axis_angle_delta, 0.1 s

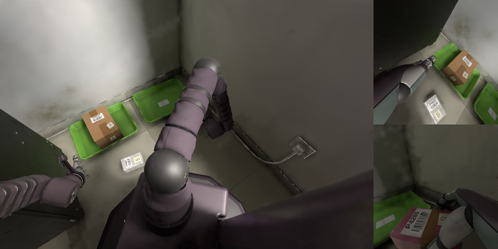R 51 -698 121, 63 -30 -72, -28 -95 15, 86, tips 15 -11 141, 20 90 141, 4 90 141, -13 90 136, -28 107 120. L 410 -271 292, -27 -79 -55, -81 -12 58, 32, tips 61 -118 83, 27 -159 110, 4 -171 116, -18 -161 111, -41 -134 99. Camera -16 -69 1034, 10 -51 -85, -98 -19 0

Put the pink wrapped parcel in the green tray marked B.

right position: 5.2 -4.6 0.1; rotation: -0.39 0.70 -0.60 0.2; gripper: 7.1; thumb: -0.3 3.4 0.3; index: -0.1 -2.5 -0.3; middle: 0.0 -1.3 -0.2; ring: 0.0 -0.8 -0.1; little: 0.0 -0.3 0.1
left position: 0.0 0.0 0.0; gripper: 3.1; thumb: 0.0 0.1 0.1; index: 0.0 0.1 0.1; middle: 0.1 0.0 0.0; ring: 0.0 0.1 0.1; little: -0.1 -0.3 -0.5
